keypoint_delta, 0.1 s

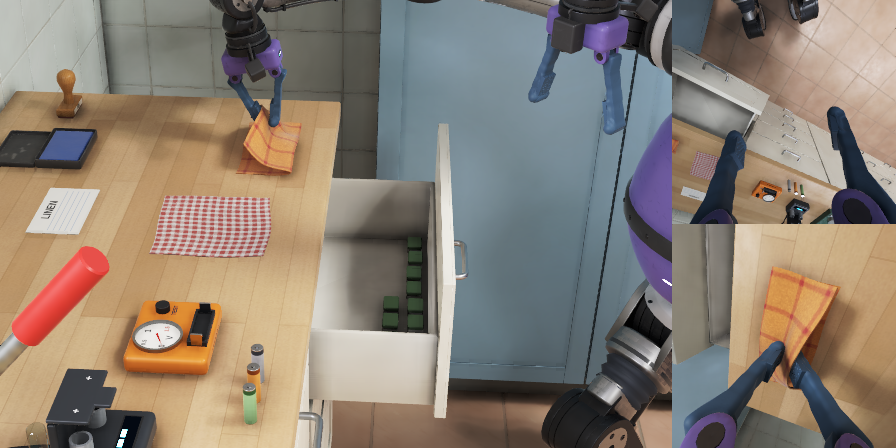R -103 789 1601, 21 98 -2, -97 21 10, 2. L 296 592 1237, 0 100 0, 66 0 -75, 100. Camera 1103, 0 52 85, 100 -1 0

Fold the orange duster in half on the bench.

R497516500494501501503499500 L499500500
